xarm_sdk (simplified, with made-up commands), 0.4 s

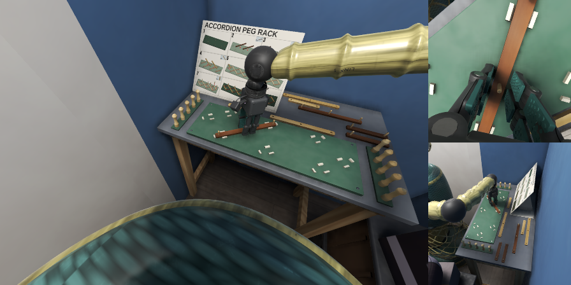R 547 126 20, 1 0 -100, 73 69 0, 29. Base. Camera 118 36 435, 56 30 -77, 47 -88 0
arm.set_servo_cartesian([546.5, 125.7, 19.8, 179.7, 0.4, 133.4])
arm.set_gripper_position(217)
base.move(0.0, 0.0, 0.0)

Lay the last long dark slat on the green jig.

arm.set_servo_cartesian([548.2, 123.7, 39.5, 179.7, 0.3, 133.4])
base.move(-0.1, 0.0, 0.0)
